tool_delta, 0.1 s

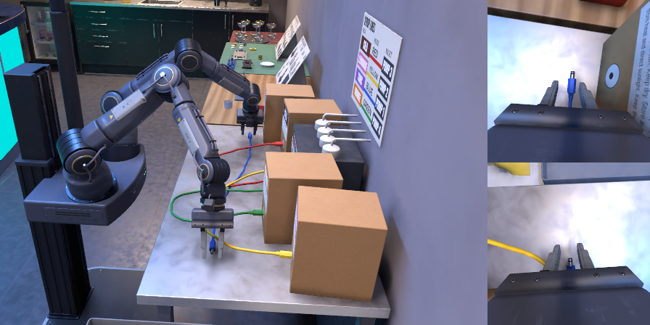R -57 758 921, 1 90 -43, -100 0 -3, 33. L 49 748 1737, -1 91 42, 100 1 2, 41. Base. Camera 779, 2 46 89, 100 -4 0

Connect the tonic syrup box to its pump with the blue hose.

R490500500 L497500503 B500500500
